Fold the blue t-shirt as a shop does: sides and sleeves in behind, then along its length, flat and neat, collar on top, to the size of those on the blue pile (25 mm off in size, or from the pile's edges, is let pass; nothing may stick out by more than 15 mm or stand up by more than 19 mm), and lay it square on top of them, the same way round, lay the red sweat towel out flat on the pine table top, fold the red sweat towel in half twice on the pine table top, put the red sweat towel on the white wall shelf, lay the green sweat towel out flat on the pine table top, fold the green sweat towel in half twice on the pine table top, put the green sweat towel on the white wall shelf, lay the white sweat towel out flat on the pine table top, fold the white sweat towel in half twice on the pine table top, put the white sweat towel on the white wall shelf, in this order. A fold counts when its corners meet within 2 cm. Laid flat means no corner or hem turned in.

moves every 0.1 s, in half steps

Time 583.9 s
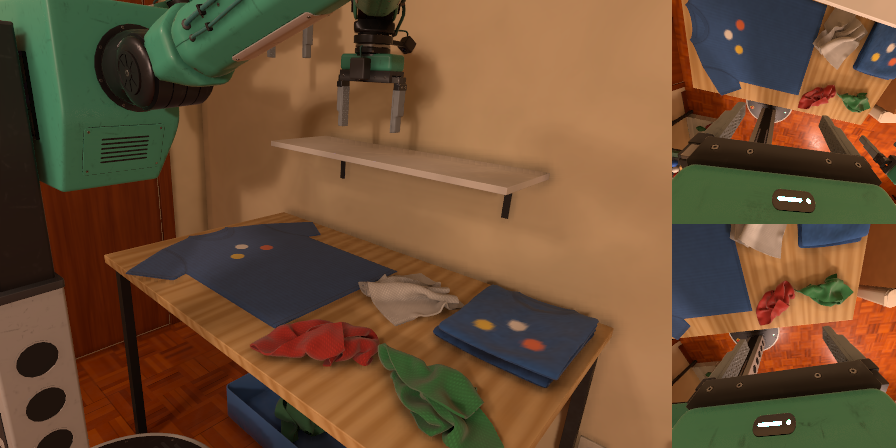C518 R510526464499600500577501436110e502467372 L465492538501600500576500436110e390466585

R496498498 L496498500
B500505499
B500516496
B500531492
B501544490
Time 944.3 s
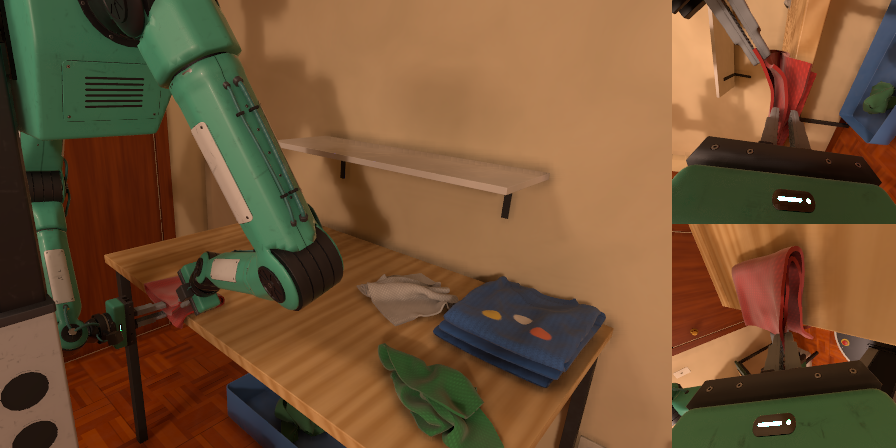C518 R405636494445564553547576456004e485566394 L393646503569504572498600497015e320572510

Le507502503
L498500499501500498496
hold
L499500497500500500497
L499498497
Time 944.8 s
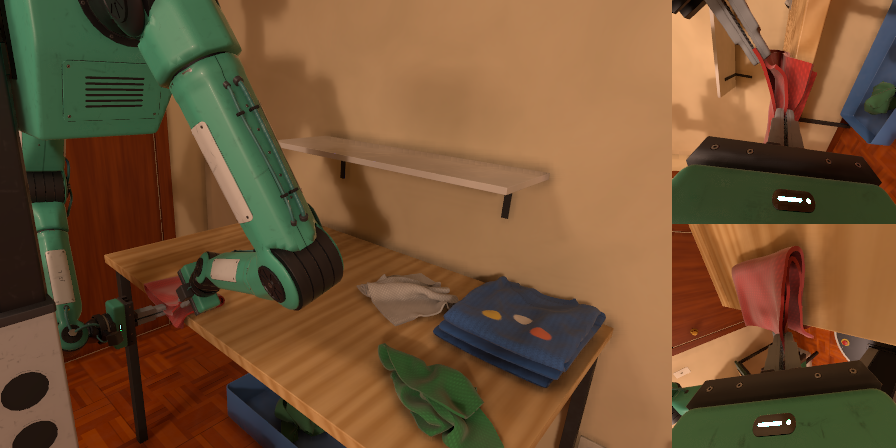C518 R405636494445564553547576456004e485566394 L393646503569503572498600498003e321572510

hold
hold
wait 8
R499496497500500500509
R501494498
R501492498500500500509
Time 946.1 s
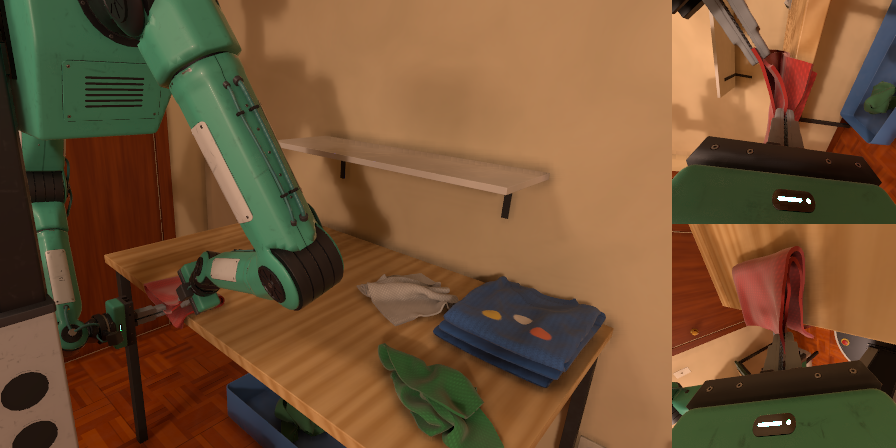C518 R405636494445565553547576456005e485565394 L393646503569503572498600498003e321572511

R501490498
R501488498
R503490499
R503492499
R501492498
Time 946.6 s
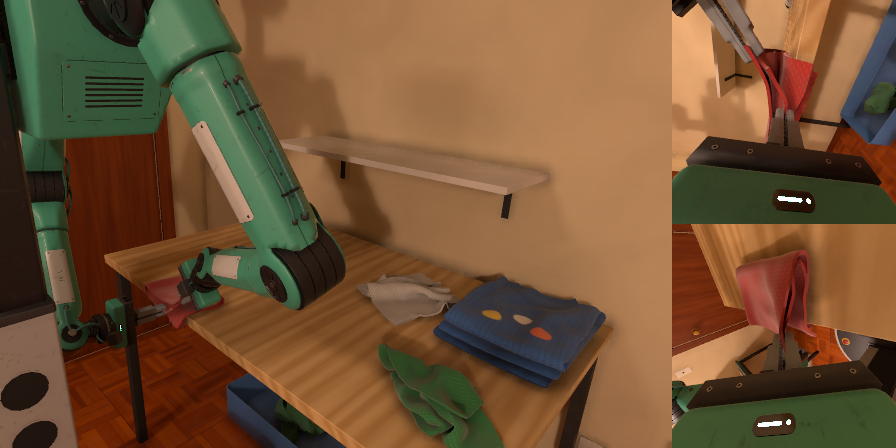C518 R406634494445565553547576456006e485565394 L393646503569503572498600498003e321572511

Re508496501
hold
R501498498
hold
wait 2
R502496496
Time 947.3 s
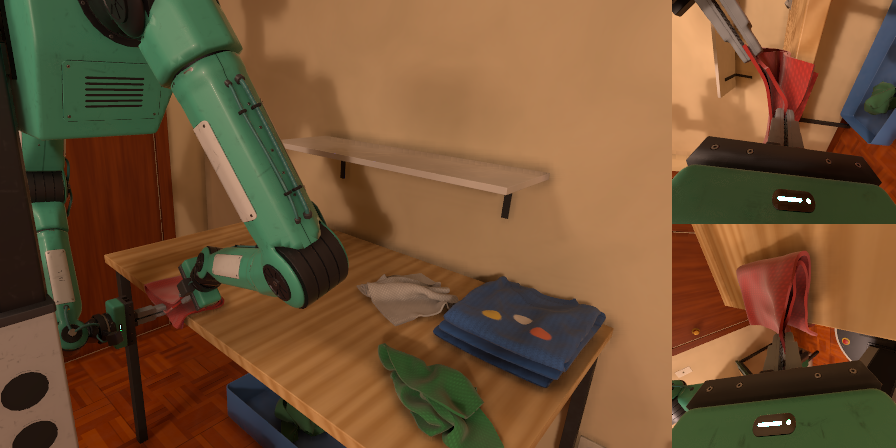C518 R406633494445565553547576456006e486565394 L393646503569503572498600498003e321572511

R503494497
R503492497
R503492497
R504492495
R504494495500500500497
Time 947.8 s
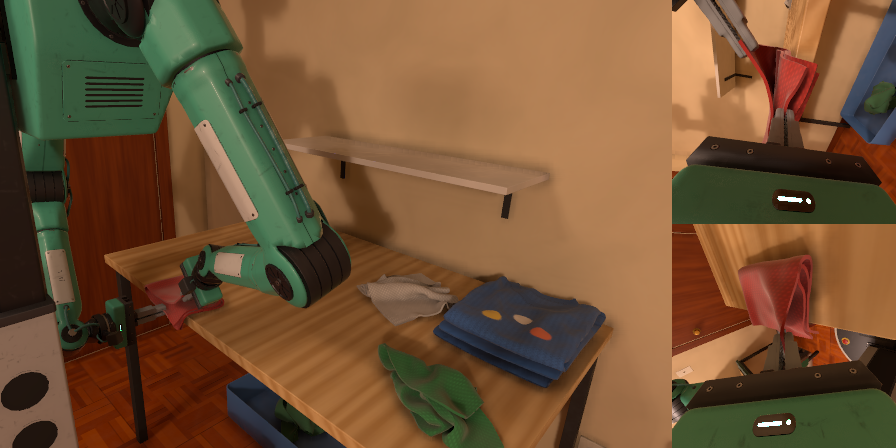C518 R407632494445565553547576456005e487564393 L393646503569503572498600498003e321572511

R501496498
hold
hold
hold
R499498497500500500509
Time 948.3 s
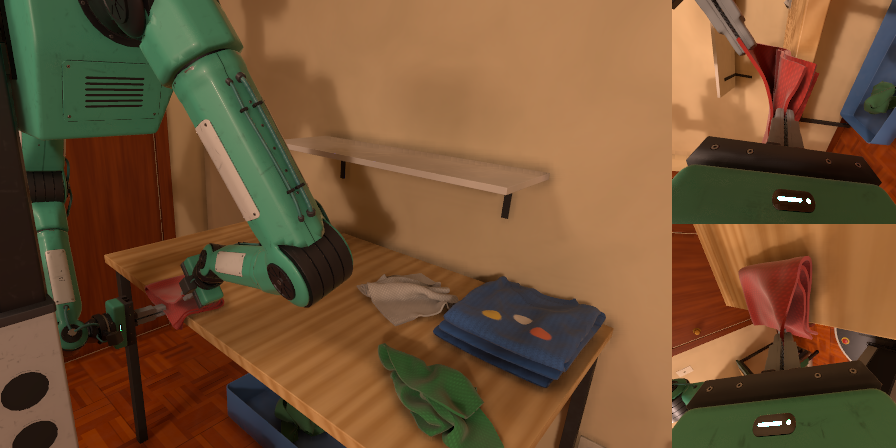C518 R407631494445565553547576456003e488564393 L393646503569503572498600498003e321572511

hold
R499500497500500500509
R498500499
hold
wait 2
R496502498500500500504
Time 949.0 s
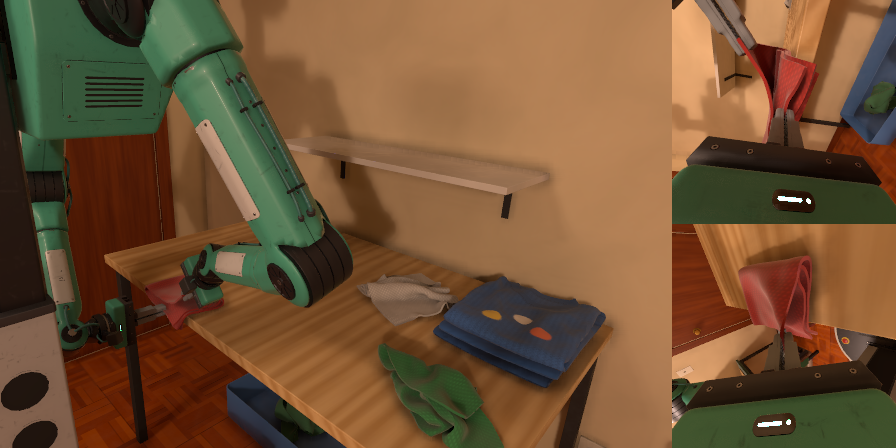C518 R407631494445565553547576456004e488564393 L393646503569503572498600498003e321572511

R494508499
R491514500
R491518500
R491516500
R489514500
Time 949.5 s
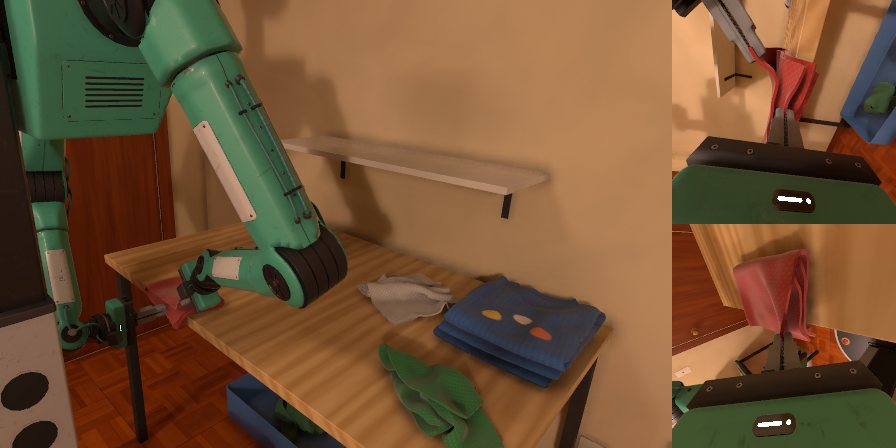C518 R405635494445564553547576456003e486565395 L393646503569503572498600498003e321572511

R489514500
R489512500
R492510499
R492508499
R490506498
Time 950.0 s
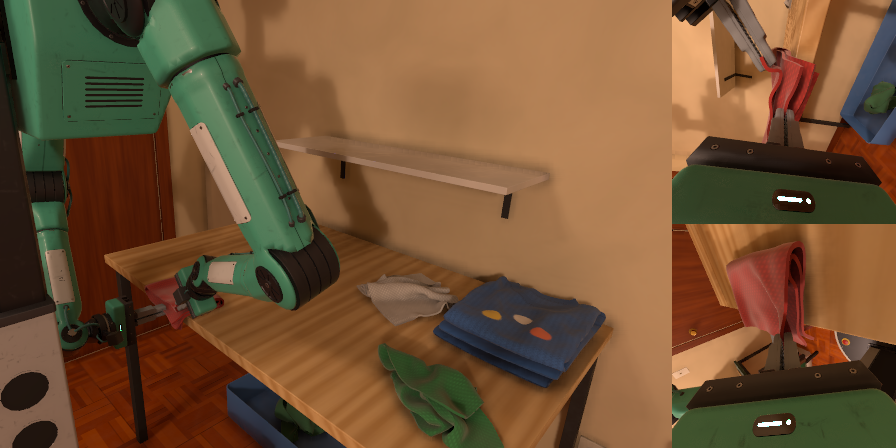C518 R403639494445565553547576456003e483566396 L393646503569503572498600498003e321572511

R491506496
R491504496
R491502496
R491500496
R493500497
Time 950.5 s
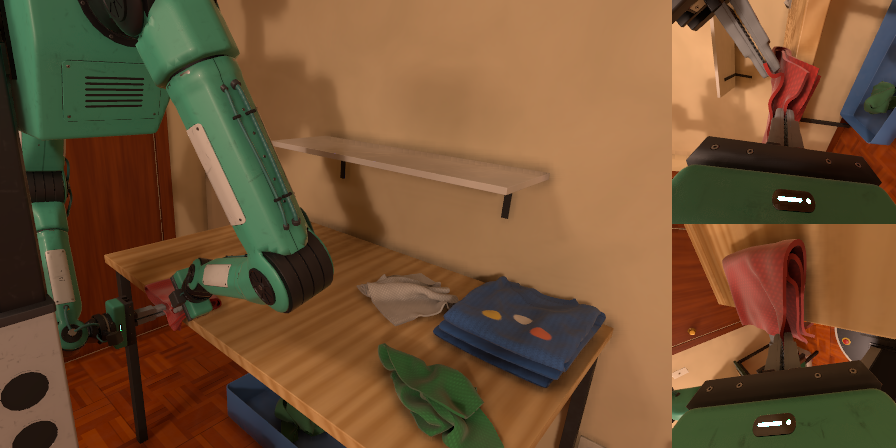C518 R400640494445565553547576455003e481567395 L393646503569503572498600498003e321572511

R493500497
R493500497
R493500497
R493500497
R495500496
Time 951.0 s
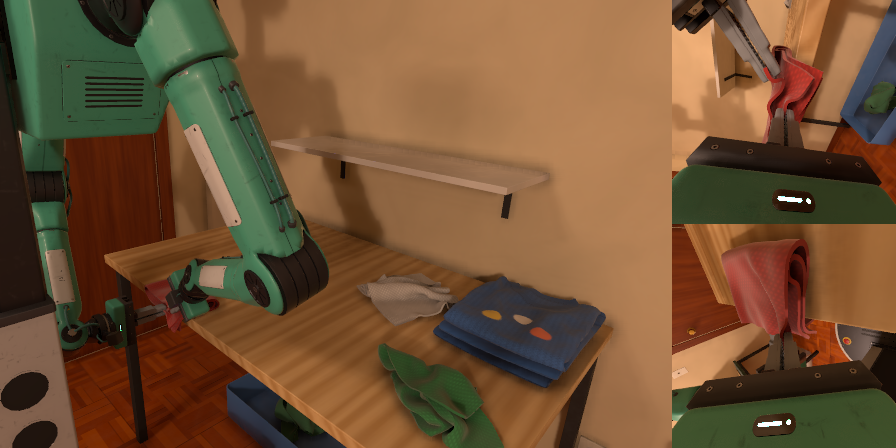C518 R399640493445565553547576456003e479568395 L393646503569503572498600498003e321572511

R495500496
hold
hold
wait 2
L498498499500500500519
hold
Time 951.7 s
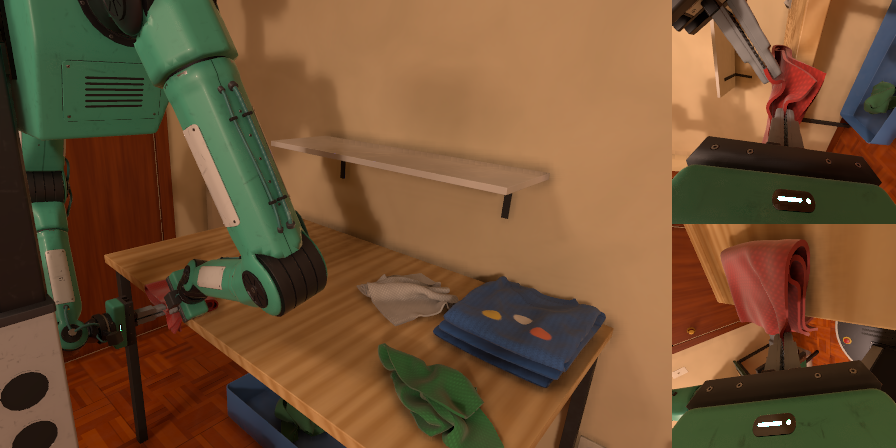C518 R398640493445565553547576456003e479568394 L393646503569503572498600498011e321572511

hold
hold
L501500498
hold
hold
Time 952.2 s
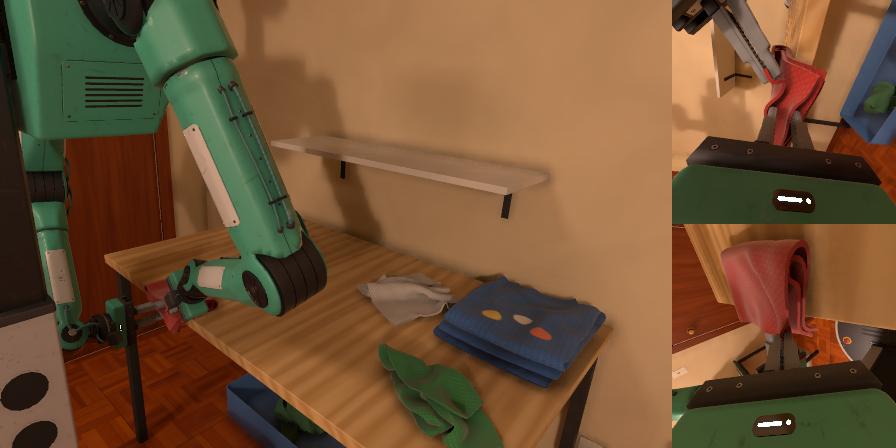C518 R398640493445565553547576456003e479568394 L393646503569503572498600498022e321572511

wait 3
R501498498501500498492 L491498492
L483498484
R501496498 L475498476
R501494498498500499500 L473496473
R503492499497500497500 L470494474
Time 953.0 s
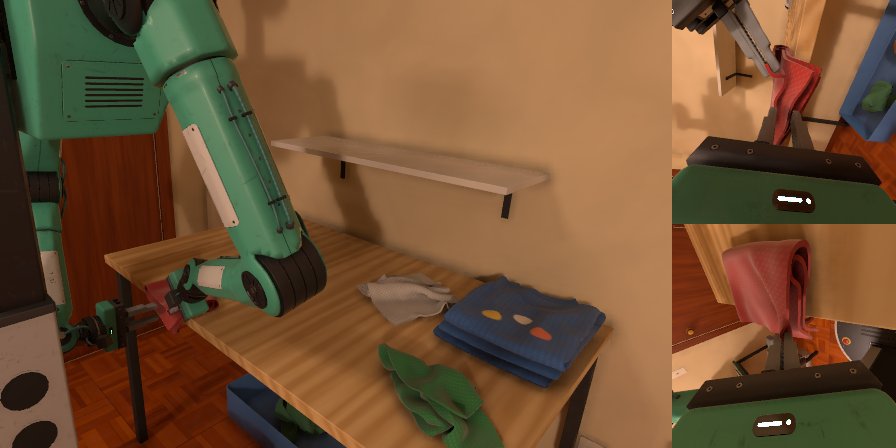C518 R399640493445565552547576455003e479568394 L388646499569503572498600498022e319572508

R504490500 L474494480
R504488500498500499500 L479494489
R506486501497498497500 L483492495497500501500
R510478502497494488500 L485486504488502508500
R514468502494488480500 L484476513478504515500
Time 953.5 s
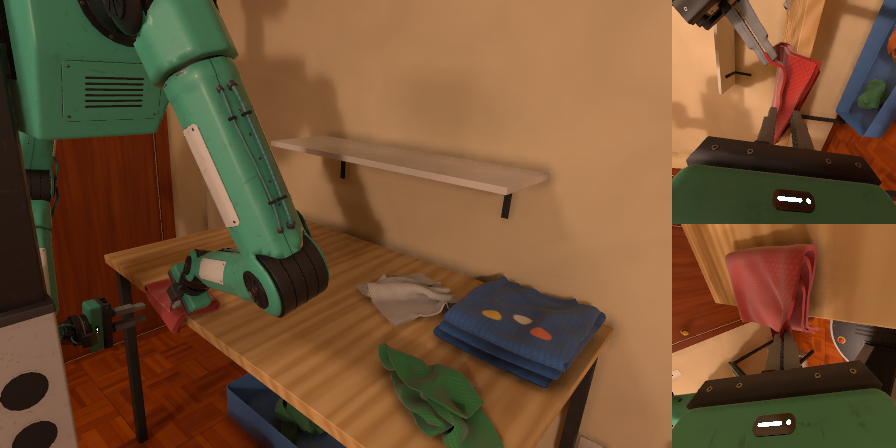C518 R401636493448569550552572455003e480568393 L383644497569508572495600494022e313570510

R522454505491484474500 L480458522470506518500
R528440510491484474500e535488535 L475442526470508518500
R533428514491484474500e542482544 L474428530470508518500e439430595
R536422513491482474500 L476422531470506518500e445422592
R537416514493482475500 L478424530472506518500e450418581
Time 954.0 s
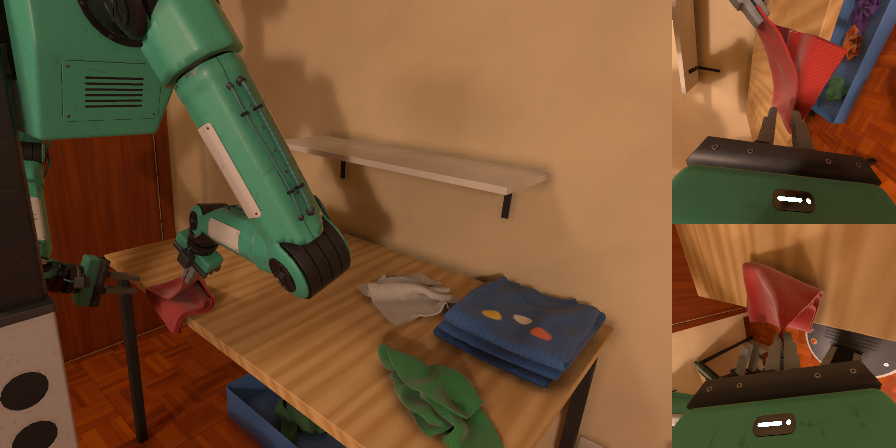C518 R409619496459583537574554460003e489564402 L376628504569540561477591467022e296553534

R540416513493482475500 L483430525473508517500e457420573
R539420510493480475500 L492442518472508514500
R539426510494476478500 L500450515471508511500
R542430509497472481500 L509458519470510509500
R543432506498468484500 L518462523472510505500
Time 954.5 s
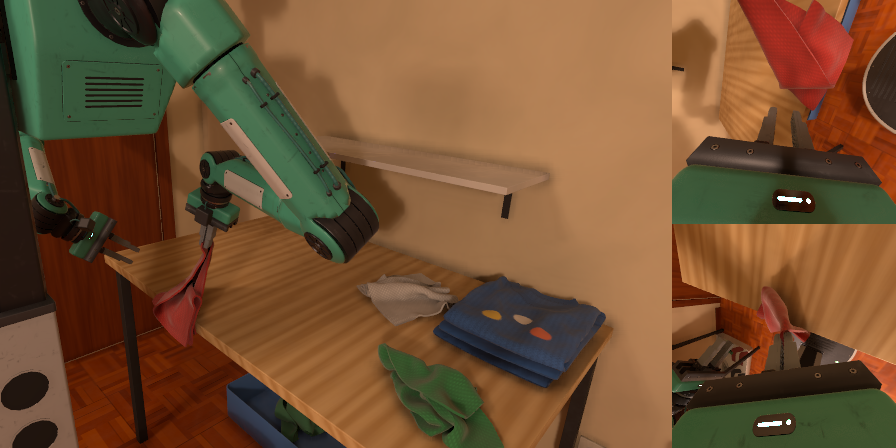C518 R420599500471592526590535475003e500556417 L375613510566563541462575446022e288533551

R547432503498468484500 L527464529472510503500
R551432503498468484500 L533464534472510505500
R551432503498466484500 L538466538472510505500
R552432501498466484500 L539468541472512503500
R553430499498468484500e547434533 L544470545472512503500
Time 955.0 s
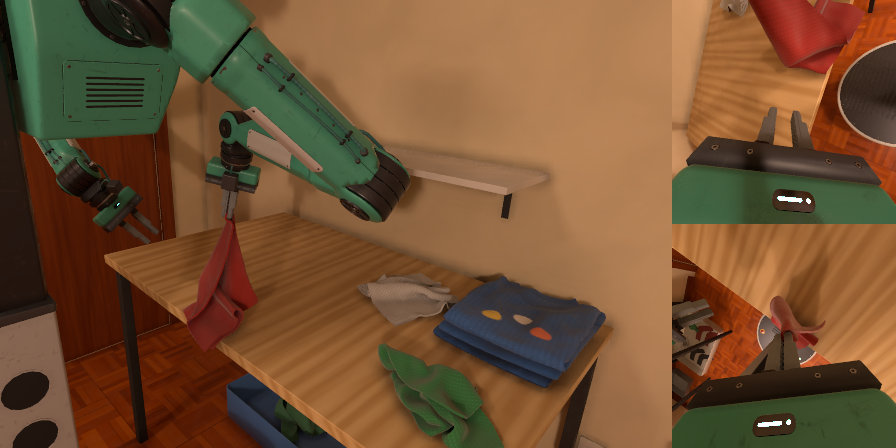C518 R434581501479596517598521504003e512541427 L384604520566573516453557433022e287515562

R553432499497468486500 L546472544472510505500
R553430499497468486500 L547474542470510504500
R553430499498468484500 L543476541472510505500
R546432498497470486500 L540478537472510503500
R539436500497472488500 L538482532473510501500
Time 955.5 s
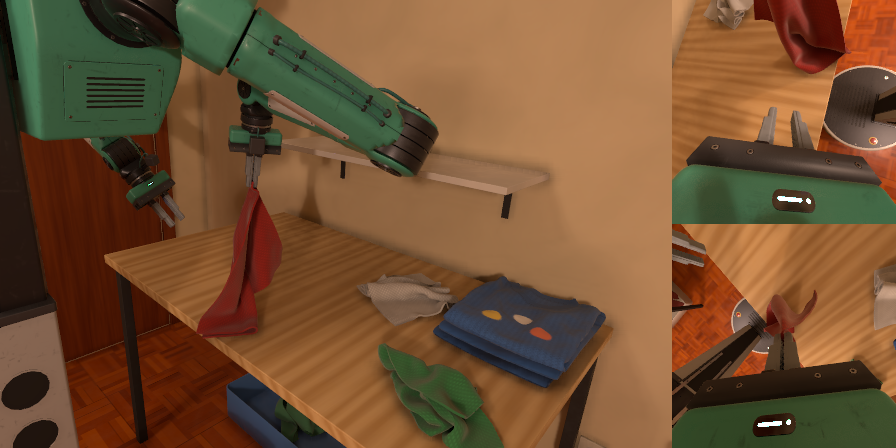C518 R448562501488599511594508533003e522524433 L396597532563577489444536426022e292503571

R533442499498476490500 L537486525476508500500
R527452499498480495500 L535488515479506498500
R525458498498482495500 L532488507479506498500
R523460497498484495500 L533490505481506498500
R520462498497486497500 L533490505484506497500
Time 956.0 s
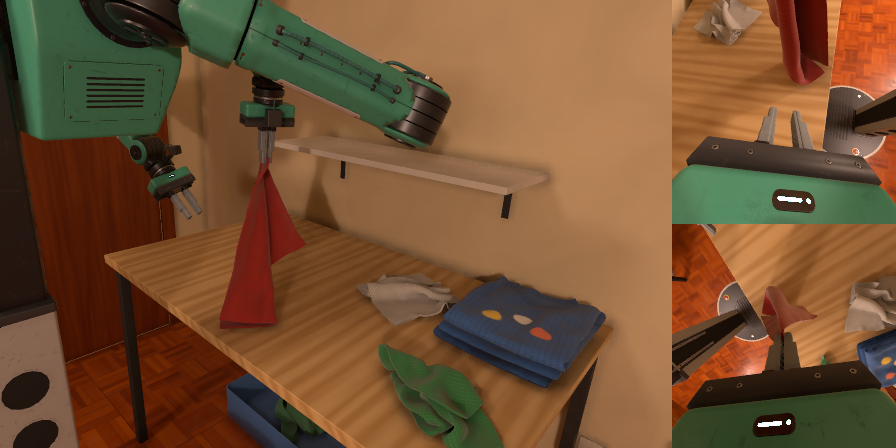C518 R456549502493600506587503550003e527513436 L406594537563571469439521424022e305495581

R519464497497488497500 L533492505486504498500
R517466496497488497500 L530492506487504499500
R517466496499488497500e510466502 L531492505488504497500e579466528
R519460497500484496500e516442503 L537490505486504498500e564484517
R526442496496478494500e518424504 L554490502477508497500e587490521
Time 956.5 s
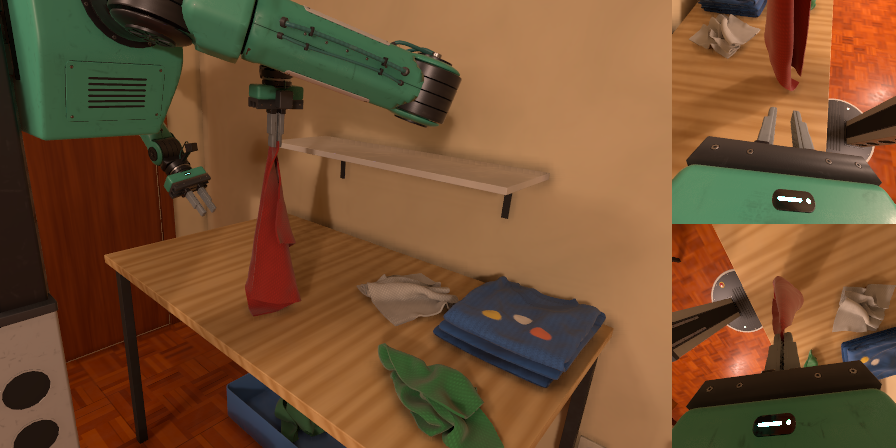C518 R461540502496600504580501560003e530503437 L415592539563564457436512424022e326485590

R532430497494474493500e519412502 L567488501471510496500e604492517
R531440498496478494500e514422497 L561492500475508498500e578504510
R523458497497484497500e508448497 L544492499482506496500e549510504
R508478497 L519494497e522508501
Le511502500
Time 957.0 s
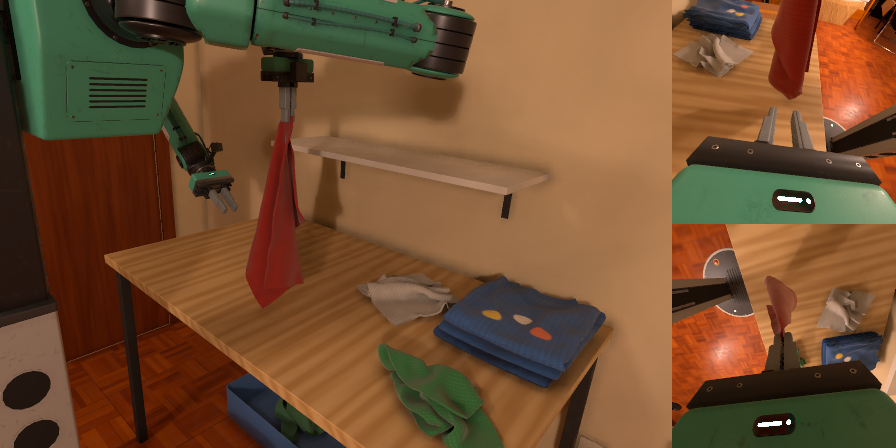C518 R468527502500600500569501573003e533487437 L428590540562553442431500428022e343485592

L497498497500500500500
hold
hold
hold
hold
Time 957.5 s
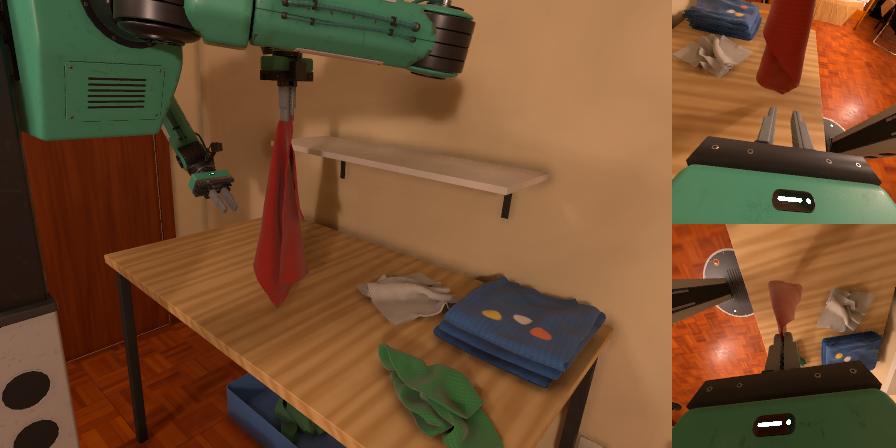C518 R468527502500600500569500573003e533487437 L428590540561553441431500428022e344485592

R498498495
hold
R500500496
hold
hold
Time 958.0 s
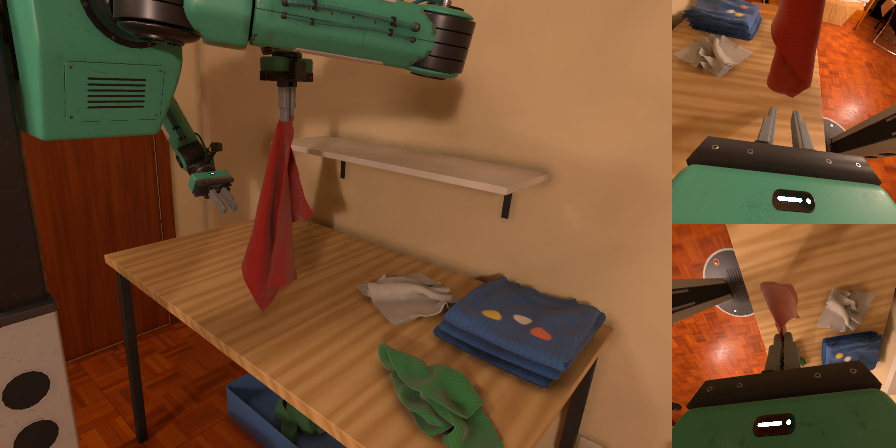C518 R468527502500600500569500573003e533487437 L428590540561553442431500428022e344485592

hold
hold
hold
hold
hold
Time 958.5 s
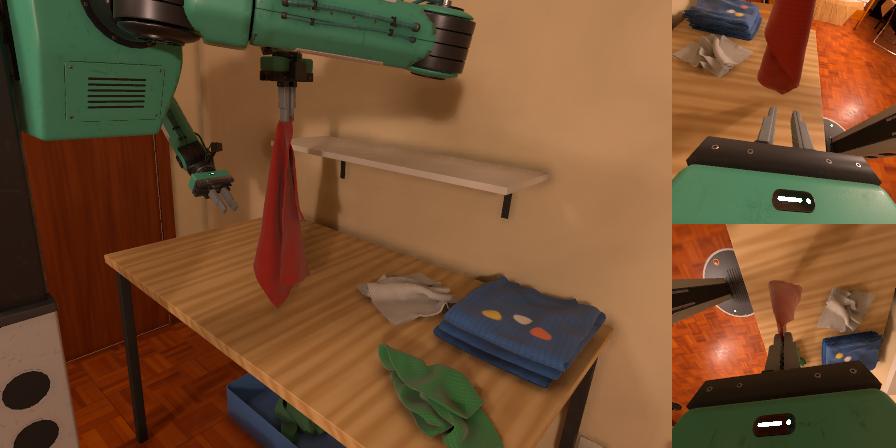C518 R468527502500600500569500573003e533487437 L428590540561553442431500428022e344485592

hold
hold
hold
hold
hold
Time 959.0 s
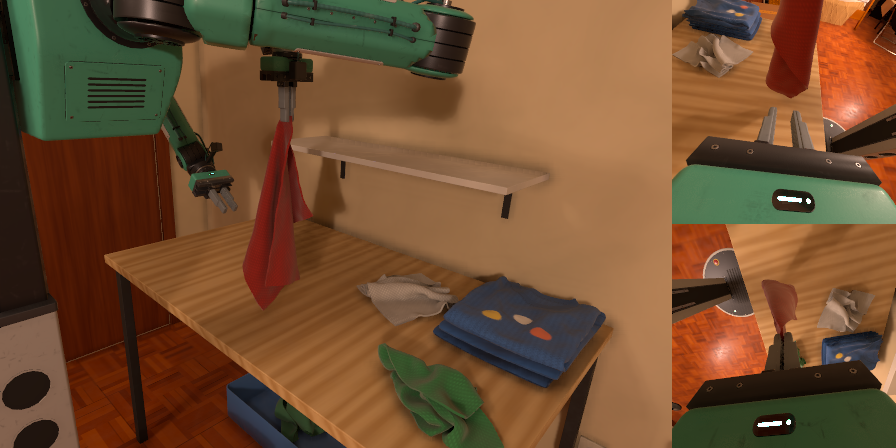C518 R468527502500600500569500573003e533487437 L428590540561553442431500428022e344485592

hold
hold
hold
hold
hold
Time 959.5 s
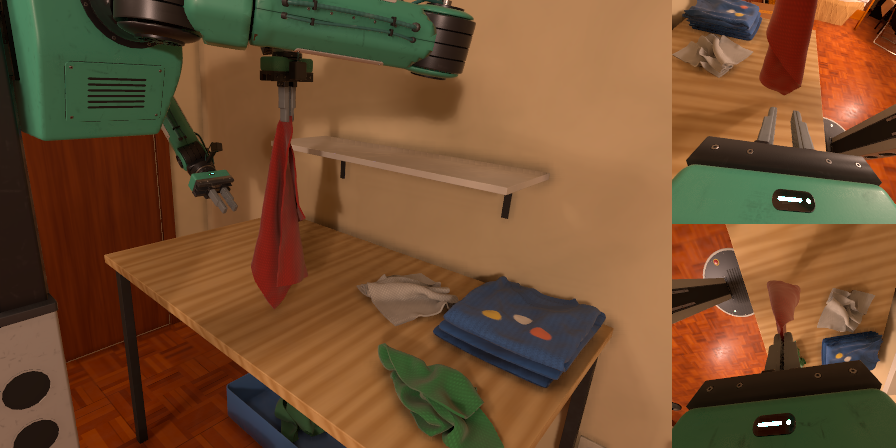C518 R468527502500600500569500573003e533487437 L428590540561553442431500428022e344485592

hold
hold
hold
hold
hold
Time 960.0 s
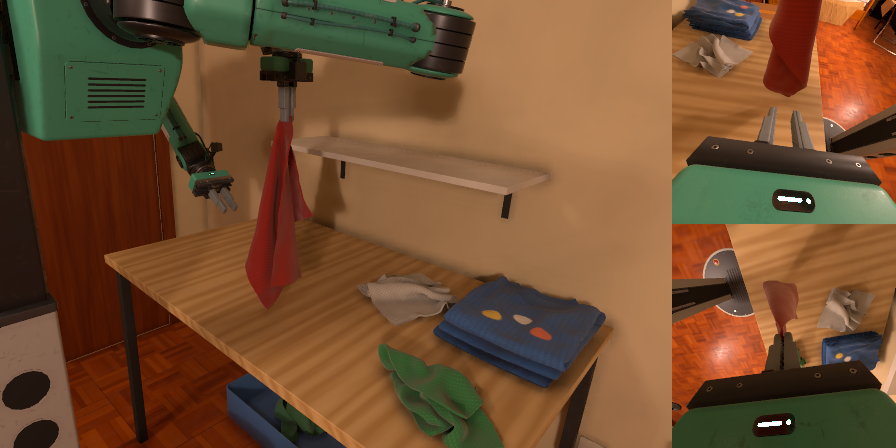C518 R468527502500600500569500573003e533487437 L428590540561553442431500428022e344485592

hold
hold
hold
hold
hold
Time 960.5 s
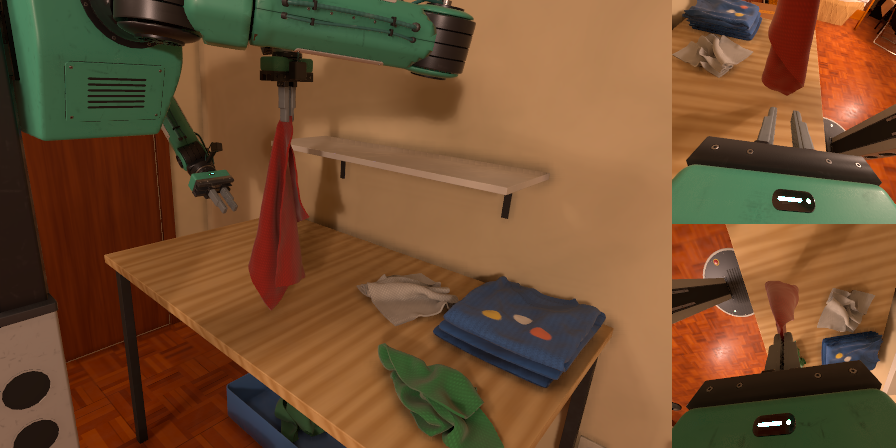C518 R468527502500600500569500573003e533487437 L428590540561553442431500428022e344485592

hold
hold
hold
hold
hold
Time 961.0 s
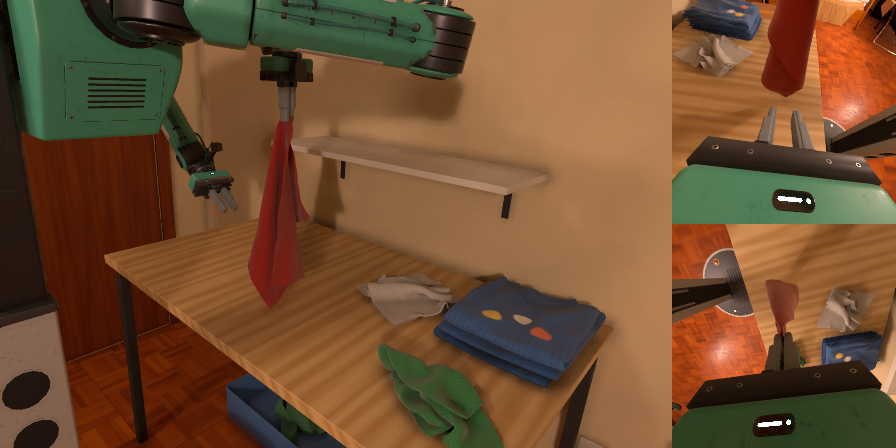C518 R468527502500600500569500573003e533487437 L428590540561553442431500428022e344485592

hold
hold
hold
hold
hold
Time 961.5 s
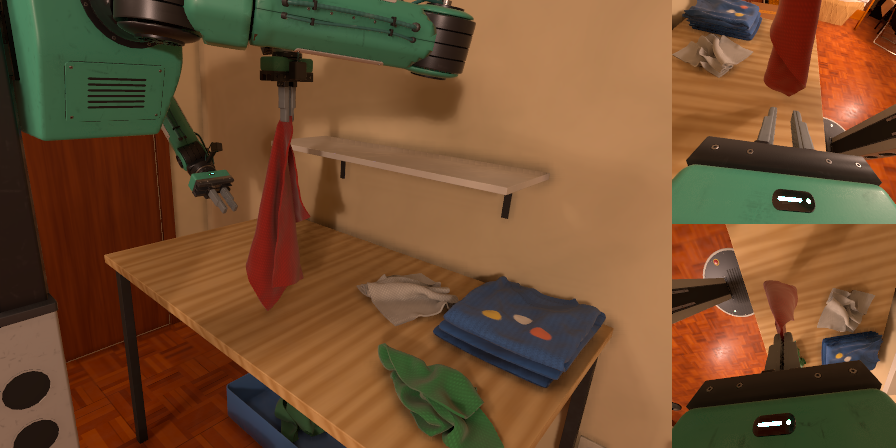C518 R468527502500600500569500573003e533487437 L428590540561553442431500428022e344485592

hold
hold
hold
hold
hold
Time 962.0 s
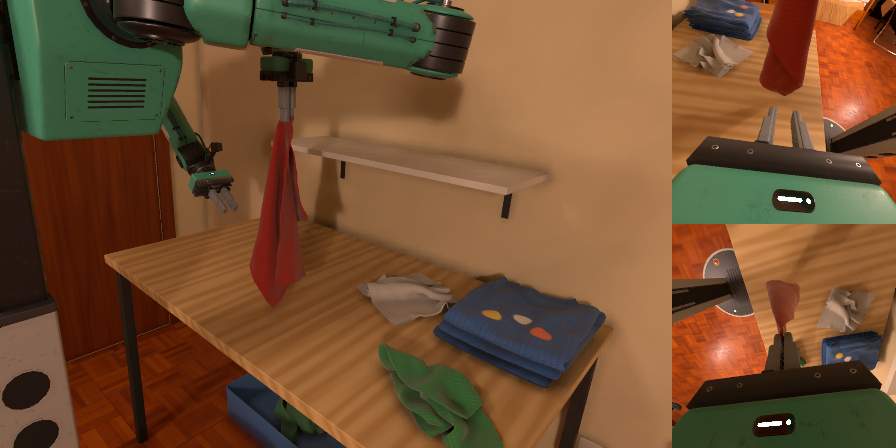C518 R468527502500600500569500573003e533487437 L428590540561553442431500428022e344485592

hold
hold
hold
hold
hold
